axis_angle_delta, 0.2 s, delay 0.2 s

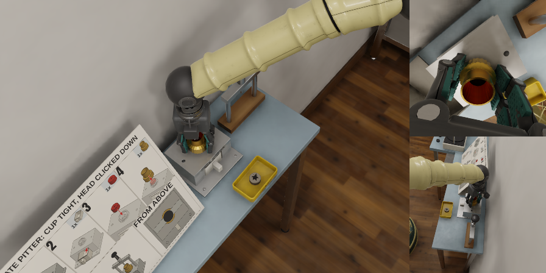R 714 259 94, 0 0 -100, -56 -83 0, 50. Camera 160 470 1118, 47 -20 -86, -52 -85 -9

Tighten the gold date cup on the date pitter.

position: 0.0 0.0 0.0; gripper: 6.1
